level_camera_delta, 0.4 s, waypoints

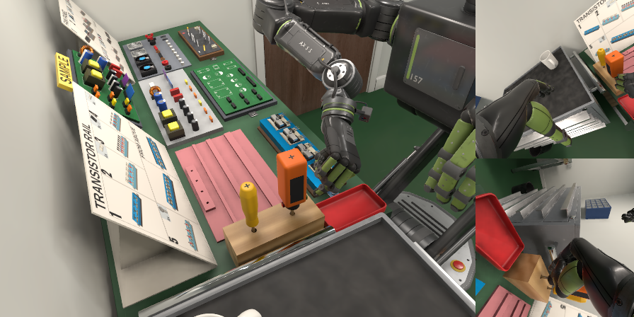R 104 516 453, -62 71 -33, 42 -6 -90, 0, tips 21 44 80, 17 47 124, 6 44 75, -10 40 66, -22 38 60. L 244 308 293, 0 100 0, 87 0 49, 96, tips 15 12 123, 21 -106 124, 4 -106 125, -13 -107 122, -28 -104 102. Base. Camera 1431, -7 68 73, 100 10 0

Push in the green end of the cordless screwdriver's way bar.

R497503498500500500500t500500500i500501500m500500500r500500501l500500500 L501500500500500500500 B500500500
